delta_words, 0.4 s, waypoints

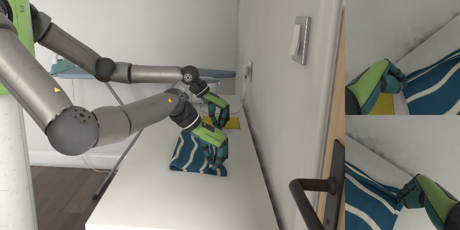R 119 412 920, 6 99 12, 99 -5 -11, 0, tips 15 39 126, 22 51 126, 4 50 126, -12 47 121, -28 49 109. L 174 410 1240, 5 100 0, -99 4 12, 0, tips 14 -41 125, 21 -52 126, 3 -50 125, -12 -47 122, -28 -49 109. Camera 442, 0 28 96, 100 0 0

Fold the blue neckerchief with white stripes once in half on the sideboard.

R right 12 down 5 near 4 ccw 1t500508497i498497498m500500499r500504501l500504500 L right 11 down 4 near 4 tipaway 0t501495498i500503499m501499500r500495500l499495500
